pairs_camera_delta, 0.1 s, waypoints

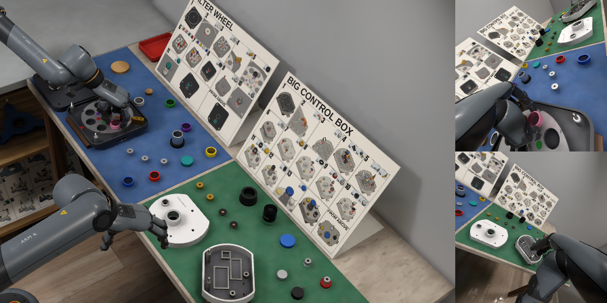R -204 188 1348, -8 70 71, 93 -20 30, 96, tips 17 -13 122, 29 106 123, 6 107 125, -18 107 121. L -327 -88 1838, -8 70 71, -99 -12 1, 14, tips 17 -25 123, 25 -67 125, 6 -45 64, -14 -42 56. Base. Camera 2180, 8 -70 -71

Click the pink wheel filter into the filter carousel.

R: position x=+1 y=-1 z=+0 | L: position x=-1 y=+1 z=+1 rotation rx=-0.1 ry=-0.1 rz=+0.0 grip=-14 thumb thumb_x=+2 thumb_y=-11 thumb_z=-2 index index_x=-1 index_y=+11 index_z=-3 middle middle_x=+0 middle_y=+0 middle_z=+0 ring ring_x=+0 ring_y=+0 ring_z=+0 | base forward=+0 left=+0 turn_left=+0.0
